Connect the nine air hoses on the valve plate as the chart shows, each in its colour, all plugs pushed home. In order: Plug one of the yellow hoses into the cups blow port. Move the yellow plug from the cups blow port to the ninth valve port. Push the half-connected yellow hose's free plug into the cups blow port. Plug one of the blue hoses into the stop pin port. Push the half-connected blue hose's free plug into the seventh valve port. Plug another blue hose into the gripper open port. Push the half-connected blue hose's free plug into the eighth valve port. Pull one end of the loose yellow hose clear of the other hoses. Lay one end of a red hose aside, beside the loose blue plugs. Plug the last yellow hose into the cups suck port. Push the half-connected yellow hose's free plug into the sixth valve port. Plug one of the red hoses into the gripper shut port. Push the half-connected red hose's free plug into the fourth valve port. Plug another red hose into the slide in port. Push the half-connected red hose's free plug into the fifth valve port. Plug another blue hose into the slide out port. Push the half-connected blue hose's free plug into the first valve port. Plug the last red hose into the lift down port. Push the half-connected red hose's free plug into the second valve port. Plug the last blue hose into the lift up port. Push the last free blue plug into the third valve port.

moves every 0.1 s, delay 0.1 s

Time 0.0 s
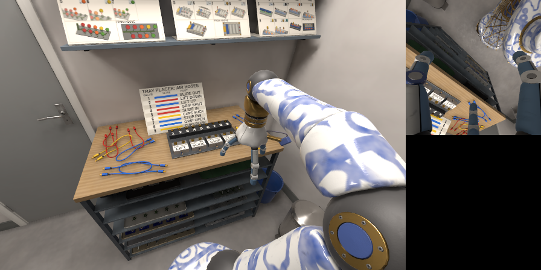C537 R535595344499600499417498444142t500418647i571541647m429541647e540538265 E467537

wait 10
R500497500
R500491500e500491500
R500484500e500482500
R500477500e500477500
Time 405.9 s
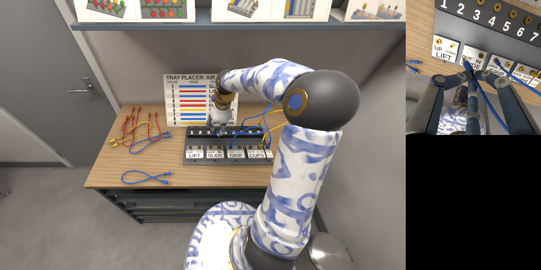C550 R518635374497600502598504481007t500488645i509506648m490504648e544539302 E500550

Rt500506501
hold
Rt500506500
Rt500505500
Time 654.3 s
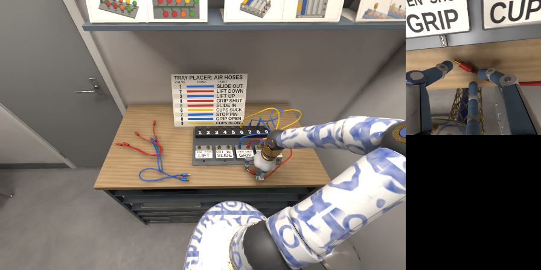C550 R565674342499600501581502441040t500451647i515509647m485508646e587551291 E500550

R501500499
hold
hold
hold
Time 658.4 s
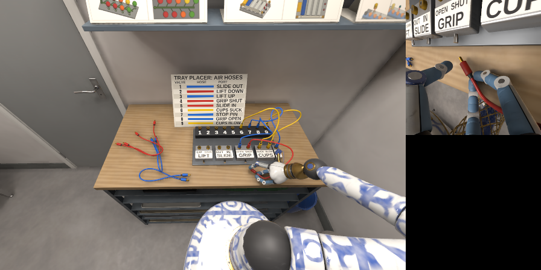C550 R567676340442574535564568464028t500451646i508504647m493504647e619599244 E500550

R501501499505500508500
hold
hold
hold
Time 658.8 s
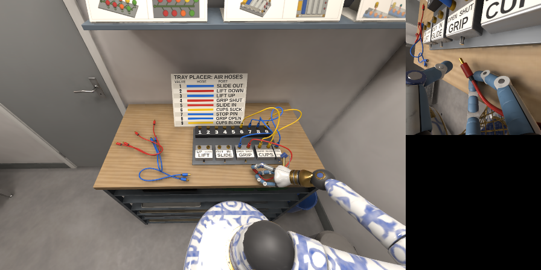C550 R567676340435564540556577469028t500451646i508504647m493504647e619606240 E500550

hold
Rt500510501
Rt500507502
Rt500507502
Rt500508501
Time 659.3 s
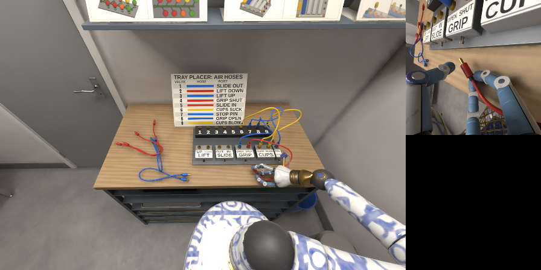C550 R567676340435564540557576469024t500458648i508504647m493504647e619606240 E500550

Rt500509500
Rt500510500
Rt500510500
Rt500510499
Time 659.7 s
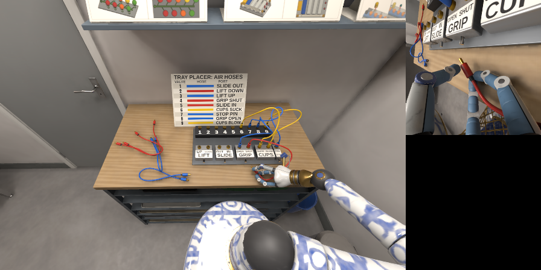C550 R567676340435564540557576469017t500468648i508504647m493504647e619606240 E500550

Rt500510499
Rt500508499i499499500
Rt500511498i498498500
Rt500512497i497497500
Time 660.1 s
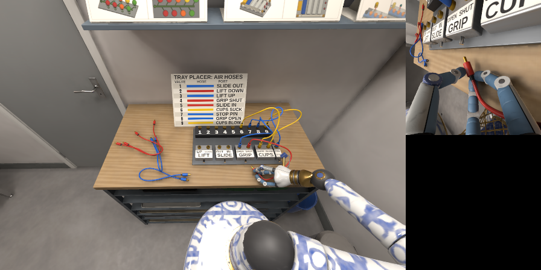C550 R567676340435564540557576469011t500478648i508505647m493504647e619606240 E500550

Rt500507500i496495498
Rt500505501i495493496
Rt500505501i495491496
Ri496490496
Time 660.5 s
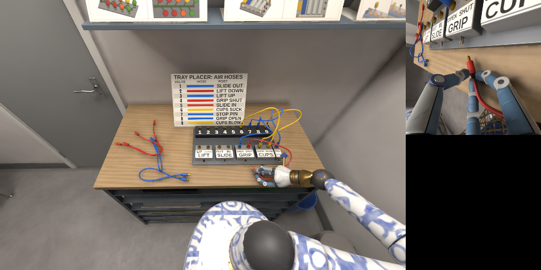C550 R567676340435564540557576469008t500484649i508506648m493504647e619606240 E500550

Rt500508499i496490496
Rt500512496i496489496
Rt500516493
hold
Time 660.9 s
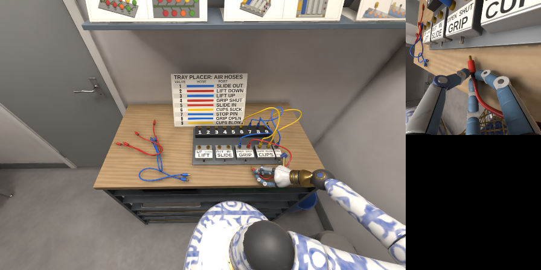C550 R567676340435564540557576469007t500485650i509506649m493504647e619606240 E500550

hold
Rt500505496i497497498
Rt500505496i497495498
Rt500506496i497493497
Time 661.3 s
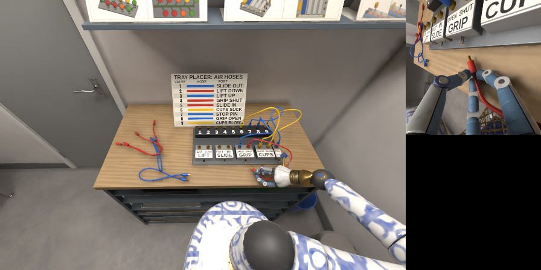C550 R567676340435564540557576469006t500489647i511508650m493504647e619606240 E500550

Rt500505496i495492496
Rt500505497i495492496
Rt500505498
hold
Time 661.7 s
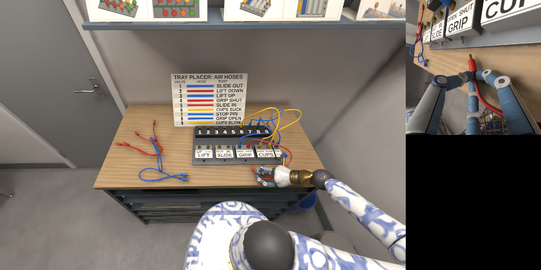C550 R567676340435564540557576469004t500490645i510506649m493504647e619606240 E500550

hold
Rt500499502
hold
Rt500498502
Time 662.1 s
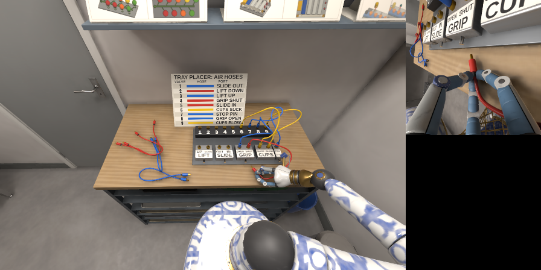C550 R567676340435564540557576469004t500490647i511506649m493504647e619606240 E500550

hold
Rt500501500i494494496
Rt500503499
Rt500505497
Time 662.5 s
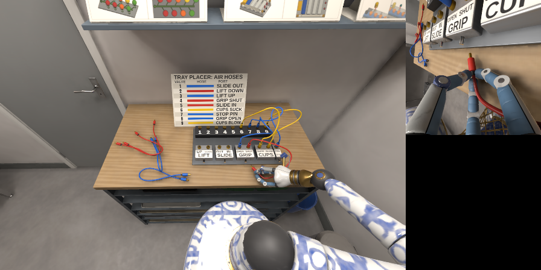C550 R567676340435564540557576469006t500488648i512504649m493504647e619606240 E500550

hold
hold
Rt500503498i493500497
Rt500505498i491500497
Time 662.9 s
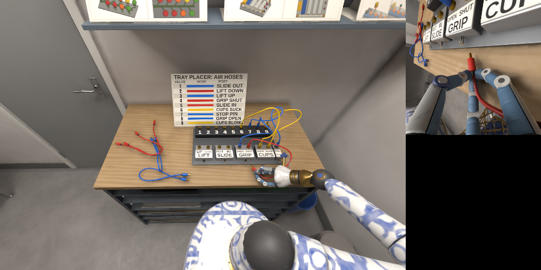C550 R567676340435564540557576469005t500488647i511504649m493504647e619606240 E500550

Rt500506497i489500496
Rt500507497i489498495
Ri491494495
Rt500504498i494490495
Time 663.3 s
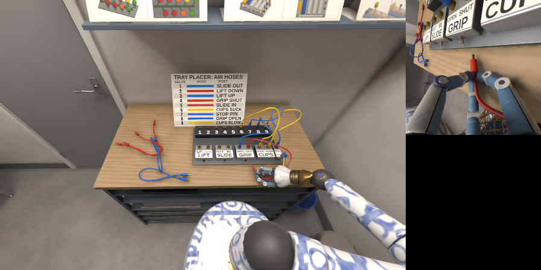C550 R567676340435564540557576469003t500492646i506510648m493504647e619606240 E500550

hold
hold
hold
Rt500495499i502492498
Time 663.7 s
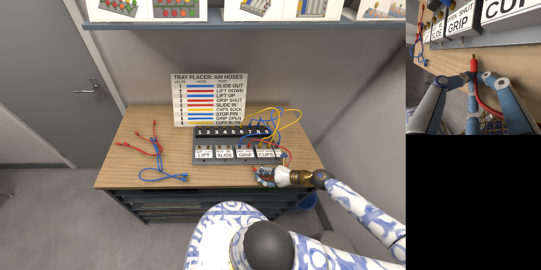C550 R567676340435564540557576469002t500491646i506508647m492504647e619606240 E500550

hold
Rt500494499i501492497
Rt500494499i500494498
Rt500494499i499500500
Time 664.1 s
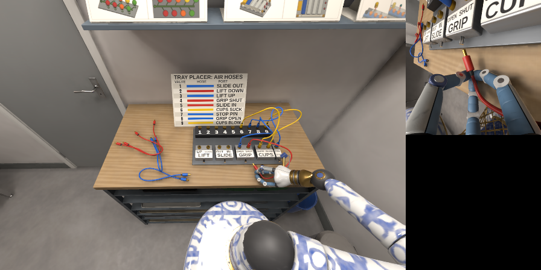C550 R567676340435564540557576469004t500486645i508500645m493504647e619606240 E500550

Rt500492500i499504501
Rt500491501
Rt500489502
Rt500489502
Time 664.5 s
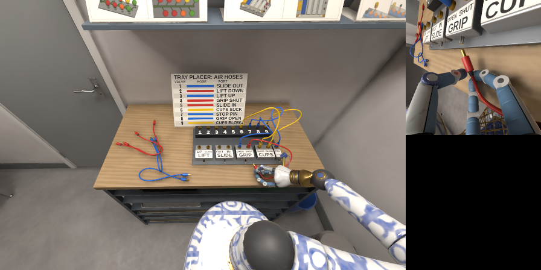C550 R567676340435564540557576469011t500476645i507503646m493504647e619606240 E500550

hold
hold
hold
Rt500499500
R500500500499500499500
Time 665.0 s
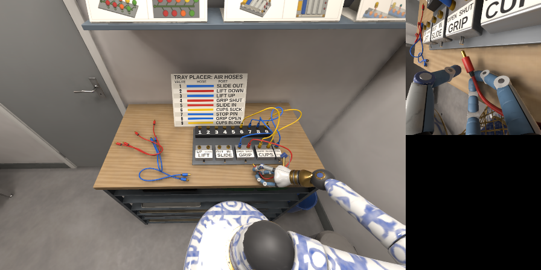C550 R567676340435564540557576469017t500467647i507503646m493504647e619606240 E500550

R500499501496501495500
R499499501493501490500
R498499502492502488500
R497500502492502487500
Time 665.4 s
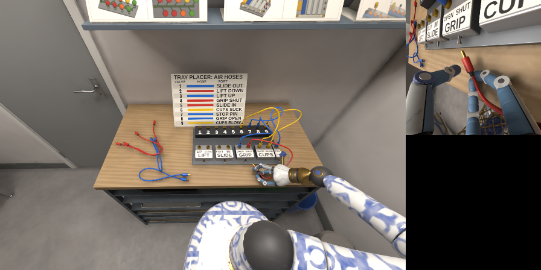C550 R567676340442573535563568463018t500466647i507503646m493504647e618593247 E500550

R497500501492502487500
R497500501493502488500
R498499501496501492500e491474519
hold
